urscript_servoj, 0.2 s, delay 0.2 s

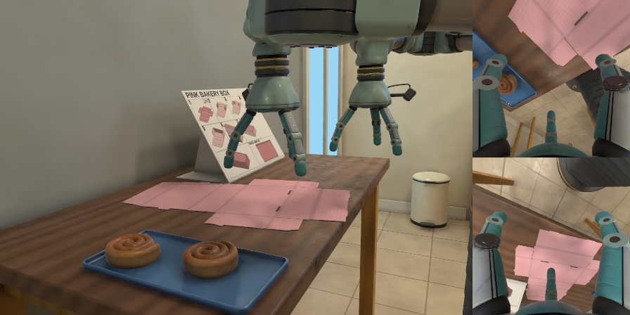R joints 101 33 -98 115 -114 102 140, 436 -119 923, 0 0 -100, 0 100 0, 142, tips 0 -82 147, 71 41 147, -71 41 147. L joints 94 37 -88 96 -124 115 -69, 524 190 936, 0 0 -100, 0 -100 0, 142, tips 0 82 147, 71 -41 147, -71 -41 147. Torso joints 305. Base. Camera 206 773 1067, 56 -81 -18, -83 -56 -4
servoj([1.7571, 0.5681, -1.7101, 2.0020, -1.9970, 1.7722, 2.4379]) # right
rq_move(0) # right
set_thumb([0.000, -0.082, 0.147]) # right
set_index([0.071, 0.041, 0.147]) # right
set_middle([-0.071, 0.041, 0.147]) # right
servoj([1.6466, 0.6417, -1.5418, 1.6668, -2.1713, 2.0058, -1.2070]) # left
rq_move(0) # left
set_thumb([0.000, 0.082, 0.147]) # left
set_index([0.071, -0.041, 0.147]) # left
set_middle([-0.071, -0.041, 0.147]) # left
set_torso([0.305])
set_base([0.000, 0.000, 0.0000])

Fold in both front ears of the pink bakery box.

servoj([1.7549, 0.5596, -1.7127, 1.9878, -1.9953, 1.7728, 2.4314]) # right
servoj([1.6423, 0.6417, -1.5435, 1.6533, -2.1690, 2.0013, -1.2181]) # left
set_base([0.007, 0.007, 0.0137])
